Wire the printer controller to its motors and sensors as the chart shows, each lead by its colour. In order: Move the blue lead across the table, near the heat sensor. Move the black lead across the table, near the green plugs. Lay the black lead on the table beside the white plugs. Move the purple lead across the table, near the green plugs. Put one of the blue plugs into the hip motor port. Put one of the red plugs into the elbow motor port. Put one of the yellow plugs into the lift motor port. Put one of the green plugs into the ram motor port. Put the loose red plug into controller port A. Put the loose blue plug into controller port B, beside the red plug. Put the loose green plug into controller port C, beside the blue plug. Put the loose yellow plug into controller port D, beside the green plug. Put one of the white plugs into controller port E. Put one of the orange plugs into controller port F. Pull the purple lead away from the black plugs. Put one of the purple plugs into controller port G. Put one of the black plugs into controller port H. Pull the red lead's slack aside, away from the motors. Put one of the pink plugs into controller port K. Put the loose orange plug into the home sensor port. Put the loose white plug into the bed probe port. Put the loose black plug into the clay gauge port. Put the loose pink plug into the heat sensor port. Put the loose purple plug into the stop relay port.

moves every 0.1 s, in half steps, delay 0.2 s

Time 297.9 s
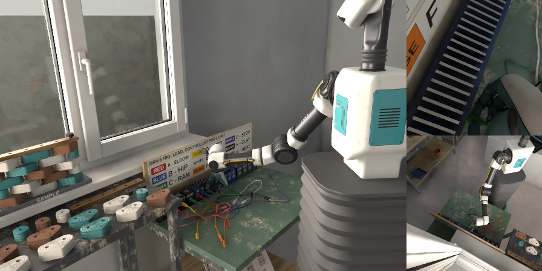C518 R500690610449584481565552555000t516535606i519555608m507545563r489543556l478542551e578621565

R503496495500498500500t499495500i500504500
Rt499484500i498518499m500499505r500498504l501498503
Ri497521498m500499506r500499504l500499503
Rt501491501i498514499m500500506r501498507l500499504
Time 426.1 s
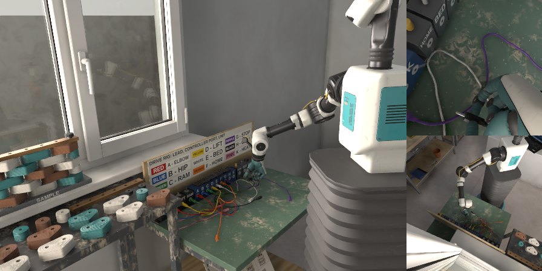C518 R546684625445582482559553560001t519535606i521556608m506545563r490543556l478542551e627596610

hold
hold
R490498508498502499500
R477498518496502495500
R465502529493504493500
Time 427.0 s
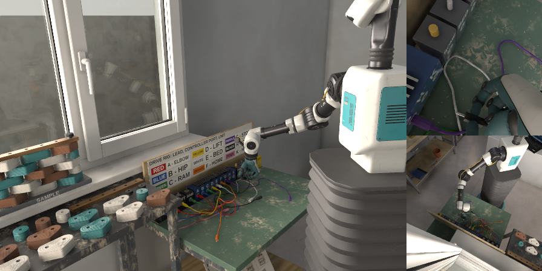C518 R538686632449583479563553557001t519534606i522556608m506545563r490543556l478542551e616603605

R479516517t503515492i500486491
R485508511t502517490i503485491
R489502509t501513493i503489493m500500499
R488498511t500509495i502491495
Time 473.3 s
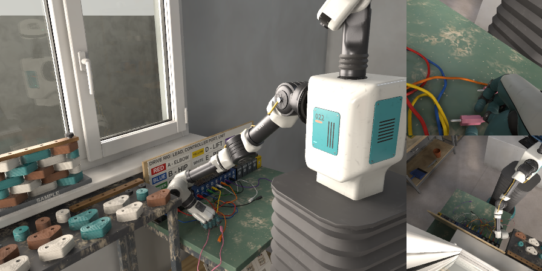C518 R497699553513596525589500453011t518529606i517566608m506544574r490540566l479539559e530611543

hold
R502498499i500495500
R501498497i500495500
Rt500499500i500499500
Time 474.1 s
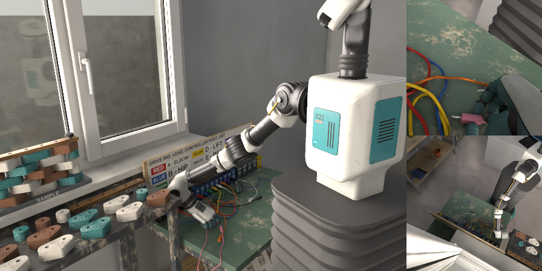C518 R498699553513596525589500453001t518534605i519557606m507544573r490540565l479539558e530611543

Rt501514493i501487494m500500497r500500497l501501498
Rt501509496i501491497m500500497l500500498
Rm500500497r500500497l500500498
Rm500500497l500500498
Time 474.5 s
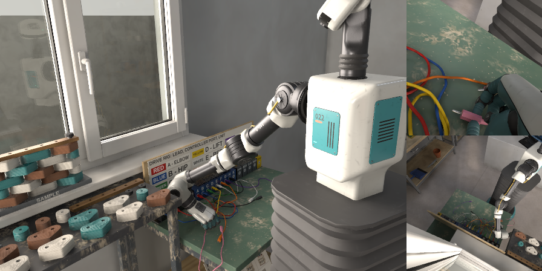C518 R497699553513596525589500453000t518535606i520557607m507544569r490540561l479540555e530611542

R502494499m500500497r500501497l500501498
R500484500
R498470508501498502500m500500497r500501498l500501498
R499448523502492503500
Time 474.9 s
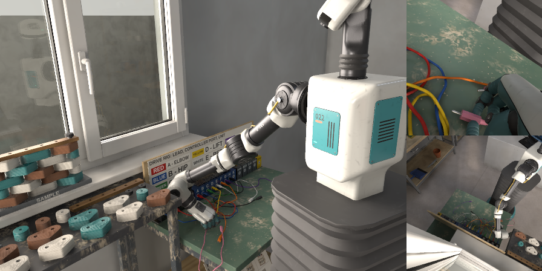C518 R497698553513596525589500454000t518535606i519557607m507544565r490541558l478541553e531610543

R498432542505482504500
R495420565511470503500t501510495i502490494m500501499r500501499l500501499
R491418578518462499500i502489494
R488414586526456497500t501509495i502491495
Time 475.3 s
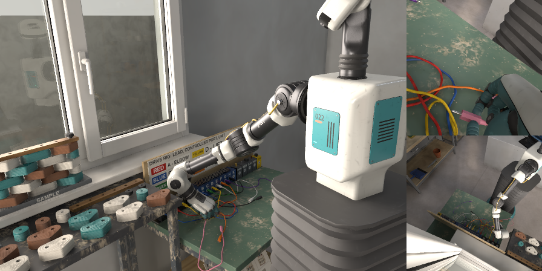C518 R496687561508595529593504464000t518535606i519557607m507544563r490541557l478541551e534603553

R487418585531452494500t501510495i502490495r499501499
R486418583535450492500t501509495i502491495
R487422576536452491500t500511494i501489493
R487424571538452490500t500509495i500491495
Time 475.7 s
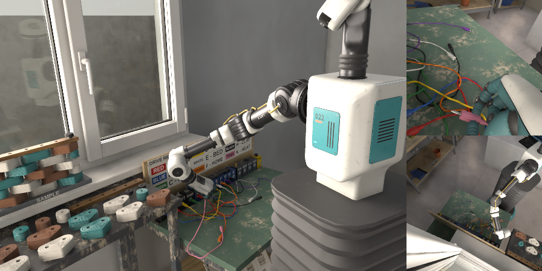C518 R493671579498588548600504497001t519535606i520557607m507545563r490543556l478542551e535591561

R488430566539454488500
R489436559538456486500t501511494i502489494
R492442552535462485500t501510494i502490494
R494450542530468488500
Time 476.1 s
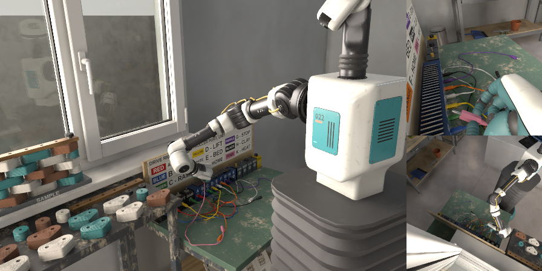C518 R490657593485574566596494528001t518535606i518557607m507545563r489543556l478542551e535580566

R494460531524476489500t500509495i502491495r500501500
R495472519517484493500
R499484510509492495500
R500490504
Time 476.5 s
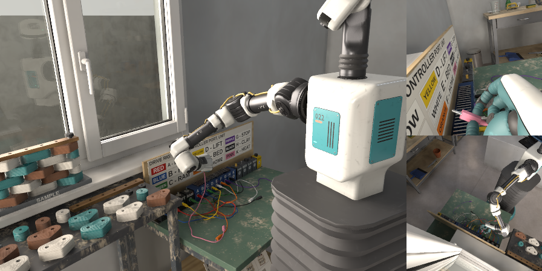C518 R488649601478563574588481543001t518535605i519557607m507545563r490543556l478542551e534575567

R502494499502500499500
hold
hold
hold
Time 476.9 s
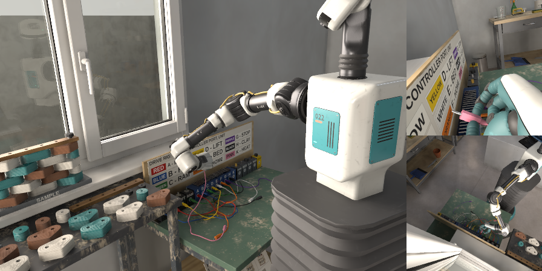C518 R488648601477562575587479544001t518535605i519557607m507545563r490543556l478542551e534575567

B498499498
B494496494
B487493488
B480489482
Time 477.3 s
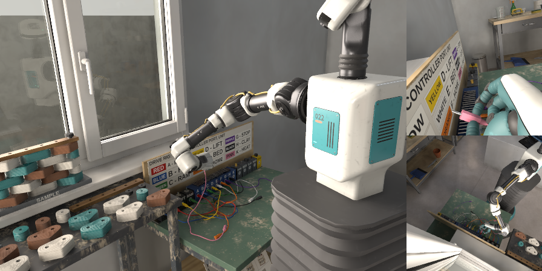C518 R490648602478562575588479543001t518535605i519557607m507545563r490543556l478542551e535575569

B474486476
R507496503 B469483471
B465481467
B462479465
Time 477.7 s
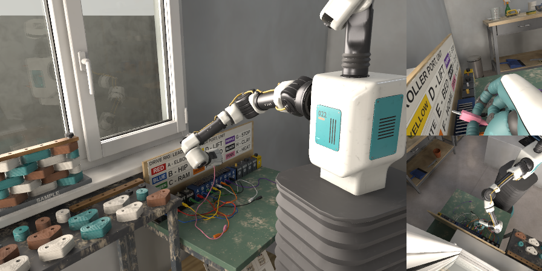C518 R506648618483562576590479537001t518535605i519557607m507545563r490543556l478542551e549575581

B461478463
B460478463
B461478463
B463480466
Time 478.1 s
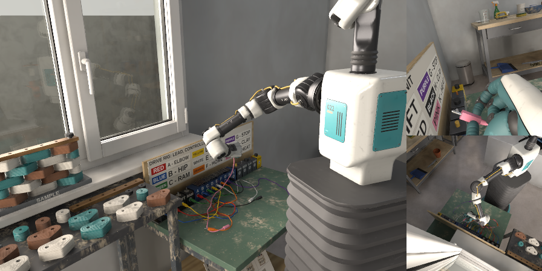C518 R534648640491562578594479528001t518535605i519557607m507545563r490543556l478542551e574575599

B466482468
B471484472
B476486477
B482490483
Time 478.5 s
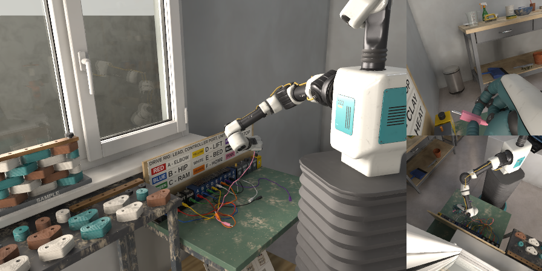C518 R562648657498562578596479519001t518535605i519557607m507545563r490543556l478542551e596575612

B488493489
hold
hold
hold
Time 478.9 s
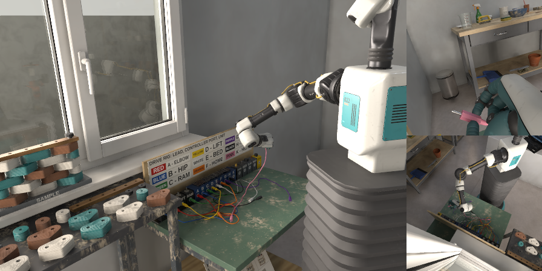C518 R573648663501562578596479516001t518535605i519557607m507545563r490543556l478542551e606575617

hold
hold
hold
R498502493494498500500
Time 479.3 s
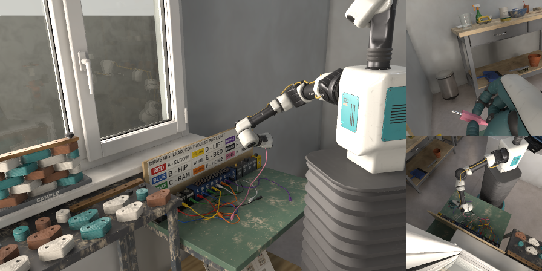C518 R572648663501562578596479516001t518535605i519557607m507545563r490543556l478542551e605575617

R494508486490494499500
R487520476480488498500
R482532466470480499500
R476546455458474501500
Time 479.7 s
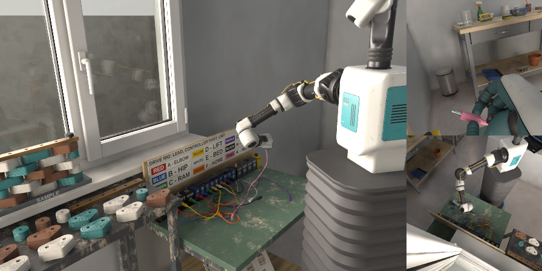C518 R571651661498567574596479521001t518535605i519557607m507545563r490543556l478542551e605574617

R473558444451468502500t501510495i502490494
R469564437448466505500t501513494i502487493
R467568433449464510500t502515492i502485491
R467566433449466515500t502517490i502484489
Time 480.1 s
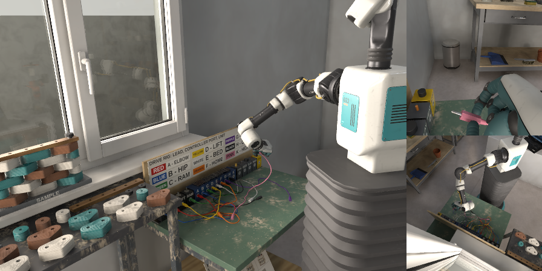C518 R565663650484586548589491545001t518535606i521557607m507545563r490543556l478542551e605570618

R467566433448468519500t503520488i503482487
R468558438454470522500t503521486i504481485
R469552448459472525500i505481486
R471540469471476522500
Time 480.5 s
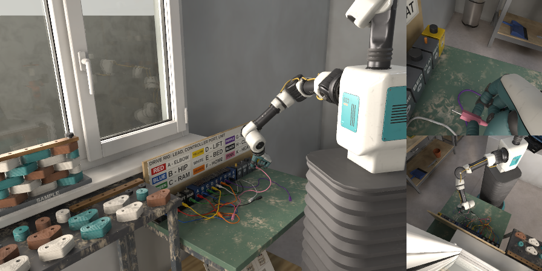C518 R558677636467593512576519562000t519536605i519556607m507545563r490543556l478542551e605568618

R471528489483482517500t502521487
R476516502493488510500
R486508503
R493502502t502517490i504483489r500500499
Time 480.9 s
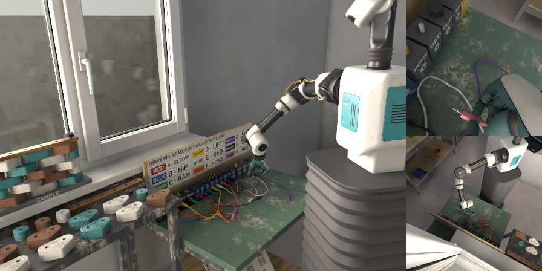C518 R552684632455589494564537567000t519536605i519557607m507545563r490543556l478542551e609573618

Rt501512493i503487492m500501498r500501498l500500499
Rt500508496i502491495
R500494500500500500500m500501500r500500499
Rm500500501r500500501l501500501
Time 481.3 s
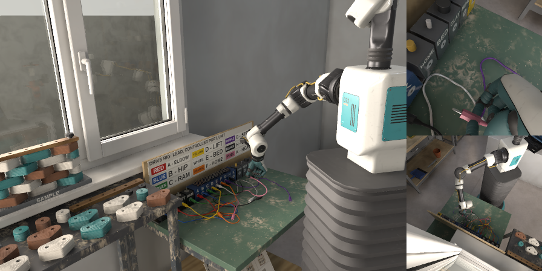C518 R551684632455589493564537567001t519535606i519557607m507546561r490544555l478542550e610575617

hold
hold
R492498506497502497500
R481498515496506496500
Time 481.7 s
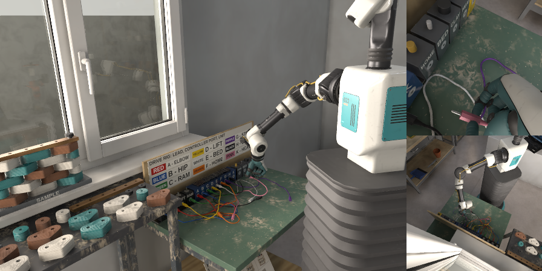C518 R551684632455589493564537567001t518535606i519557607m507546562r490544556l478542551e610575617

R469502526494508494500
R465508530493508493500
R465516528493506493500
R468520525496506493500r500499500
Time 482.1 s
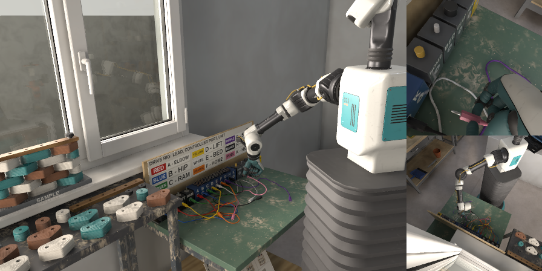C518 R546685637458590491568538563001t518535606i519557607m507546562r490544556l478542551e610584614

R475520520t501511495i501490494
R479516516t501510495
R485510510i502491495
R489502509
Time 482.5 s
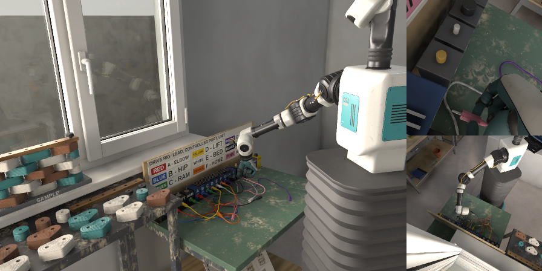C518 R541690642461591490571537560001t518535606i519556607m507546562r490543556l478542551e606595609

R490498510
R489496509
hold
R497496500
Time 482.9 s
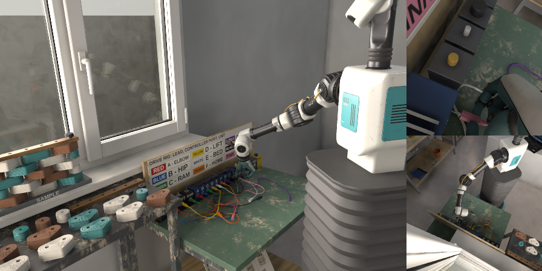C518 R538691644461591490571537560001t518535606i519557607m507546562r490543556l478542551e603597607

hold
hold
hold
hold
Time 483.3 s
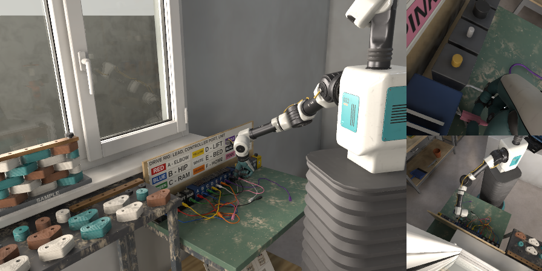C518 R538691644461591491571537560001t518535606i519557607m507546562r490543556l478542551e603597607

hold
R499496499
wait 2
R493494504499504499500t501513493i502488492
R487494510497508497500t501509496i501491495
R483494512497512497500t502512494i502489493
R482494510497514494500t503514493i503487492
R480492512498514496500t504516491i504485490
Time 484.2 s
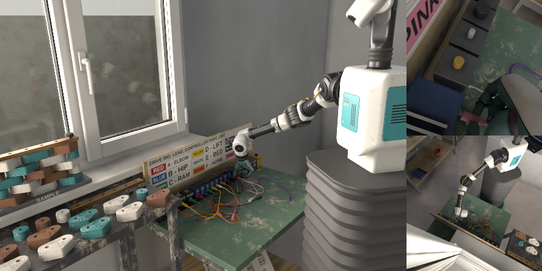C518 R537690645461592491573537557001t517535606i519557607m507546562r490543556l478542551e599598606

R480492512498512496500t505518489i504483488
R483492512t506520488i504481486
Rt507521487i505480485
R494494503503494503500
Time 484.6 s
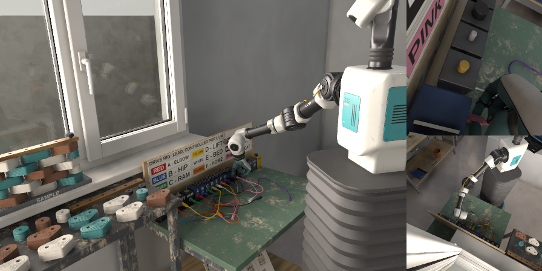C518 R535690647463593492579535550000t515536605i519557607m507546562r490543556l478542551e594600603

R500494500503488506500
R504496496503486506500
R507496496504486504500
R504496496503490503500
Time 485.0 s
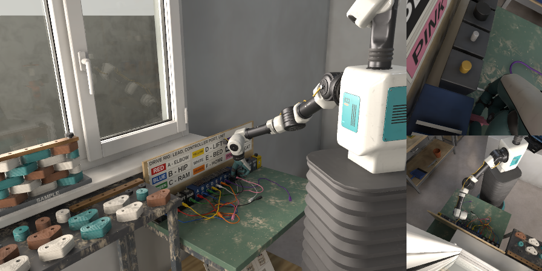C518 R535691647462592492576536554000t516536605i519557607m507546562r490543556l478542551e597599605

hold
hold
hold
hold
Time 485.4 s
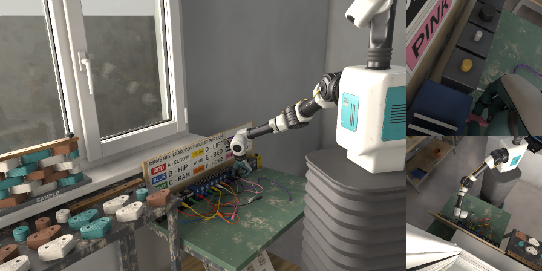C518 R535691646461592491572537559000t517535605i519556607m507546562r490543556l478542551e599598606

Rt502511494i502489494
R504494496t499500500i500499500
Rt500498500i500502500
Rt500496501i500504500
Rt500493501i499508499m500499503r500499502l500499501
Rt500492502i499508500m500498507r500497503l501497503
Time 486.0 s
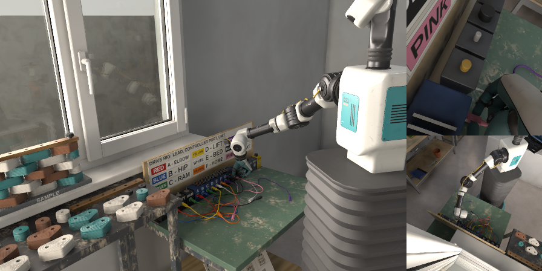C518 R536690646461592491572537558003t517533606i518558608m507546562r490543556l478542551e600598606

Rt500497500i499505500m500499508r500498506l500499504
Rt500501499m500499507r500499504l500499503
Ri500499500m500500505l500501504
Rr500500502l501499504
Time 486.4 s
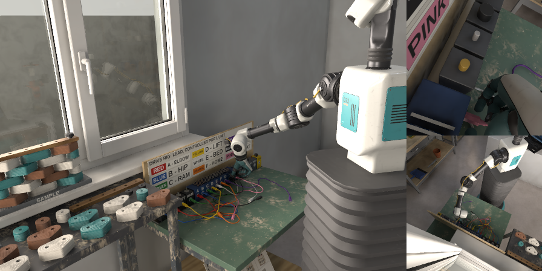C518 R536690646461592491572537558013t517527607i517566607m507544569r490540560l478540554e600598606

R504490498m500500502l501499504
R510482501r500500502
R527468504500506497500r500500502
R547456500498514493500r500500502
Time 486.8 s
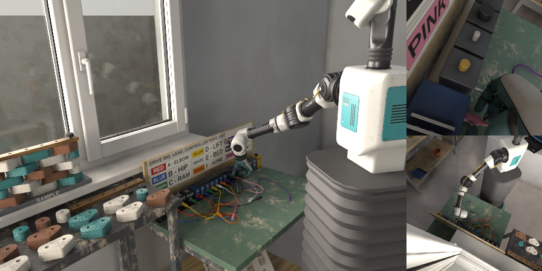C518 R536690646461592491572537558011t517529606i517565607m507543573r490540563l479539559e601597607

R575456491497524486500r500500502
R601470475495536479500
R617488462494544475500
R618500458495548473500
